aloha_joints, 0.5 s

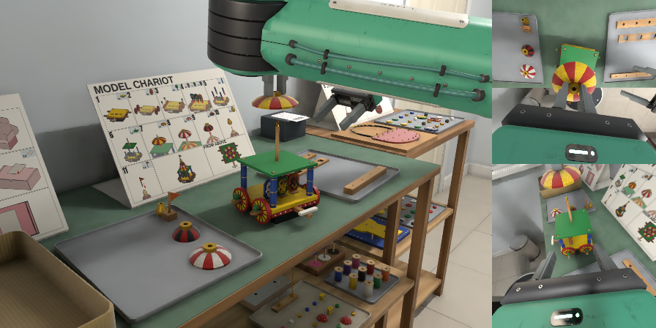R joints 78 59 -84 114 -72 34 -30, 574 -125 182, 26 80 -54, 95 -31 0, 75. L joints 98 20 -83 84 97 -101 47, 624 43 275, -1 0 -100, -31 -95 0, 23. Torso joints 616. Base. Camera 130 815 436, 56 -76 -33, -81 -59 0
[1.713, 0.342, -1.441, 1.458, 1.689, -1.761, 0.824, 0.21, 1.358, 1.030, -1.474, 1.996, -1.265, 0.599, -0.531, 0.68, 0.616, 0.000, 0.000, 0.000]

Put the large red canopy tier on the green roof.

[1.682, 0.316, -1.459, 1.458, 1.662, -1.728, 0.842, 0.01, 1.358, 1.030, -1.474, 1.996, -1.264, 0.599, -0.532, 0.68, 0.616, 0.000, 0.000, 0.000]
